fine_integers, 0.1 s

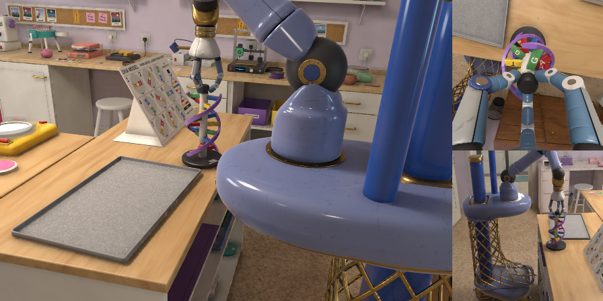R 370 -373 1005, 0 0 -100, -34 -94 0, 24, tips 0 -20 146, 17 10 146, -18 10 146. Base. Camera 84 736 1270, 17 -91 -38, -98 -20 4
37019,-37334,100520,-30938,5359,-14,2445,0,-1997,14598,1720,1042,14551,-1774,1044,14631,0,0,0

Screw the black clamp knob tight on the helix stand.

37006,-37344,100499,-28995,12056,-18,968,0,244,13413,-841,-410,12859,1034,-752,12731,3,-7,1
